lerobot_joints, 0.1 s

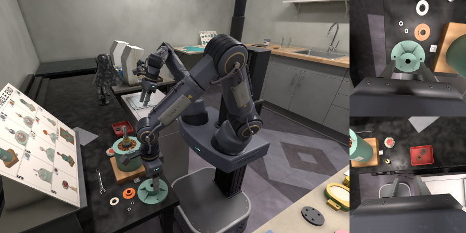R joints 87 41 122 134 -65 78 57, 335 -241 953, 38 0 -93, 0 -100 0, 48. L joints -16 36 -11 103 -19 46 21, 461 167 826, 0 0 -100, 0 -100 0, 66. Torso joints 440. Base. Camera 609 622 1366, -41 -77 -49, -88 48 0
{"right_j1.pos": 87.0, "right_j2.pos": 40.8, "right_j3.pos": 122.5, "right_j4.pos": 133.6, "right_j5.pos": -65.1, "right_j6.pos": 78.3, "right_j7.pos": 57.2, "right_grip.pos": 43, "left_j1.pos": -15.7, "left_j2.pos": 35.7, "left_j3.pos": -11.0, "left_j4.pos": 103.1, "left_j5.pos": -19.5, "left_j6.pos": 45.6, "left_j7.pos": 20.7, "left_grip.pos": 60, "t1.pos": 440.4, "forward.pos": 0.0, "left.pos": 0.0, "turn_left.pos": 0.0}

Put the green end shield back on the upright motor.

{"right_j1.pos": 87.0, "right_j2.pos": 40.8, "right_j3.pos": 122.5, "right_j4.pos": 133.6, "right_j5.pos": -65.1, "right_j6.pos": 78.3, "right_j7.pos": 57.1, "right_grip.pos": 43, "left_j1.pos": -15.0, "left_j2.pos": 37.9, "left_j3.pos": -11.1, "left_j4.pos": 103.3, "left_j5.pos": -19.8, "left_j6.pos": 43.2, "left_j7.pos": 20.5, "left_grip.pos": 60, "t1.pos": 440.4, "forward.pos": 0.1, "left.pos": 0.0, "turn_left.pos": 0.0}
